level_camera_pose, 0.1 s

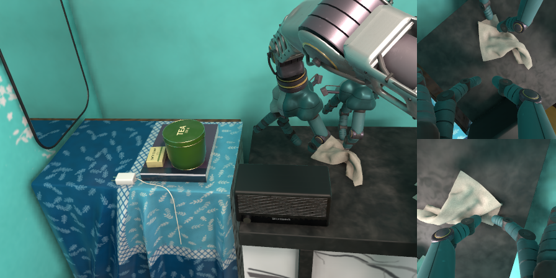R 404 802 1127, -14 99 -3, 2 3 100, 27, tips 0 -29 232, 37 165 206, 0 26 235, -37 165 206. L 234 728 1017, 20 97 14, 67 -3 -74, 29, tips 0 30 232, 37 -164 207, 0 -27 234, -37 -164 207. Camera 1770, -6 56 83, 100 10 0
R601701532486599497502503600027t500500500i500500500m500500500r500500500 L559682504520597514567497426029t500500500i500500500m500500500r500500500

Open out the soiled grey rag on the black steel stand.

R601700531486599498503502600027t500499500i500500499r500500499 L559682504520597514567497426030i500501500m500499500
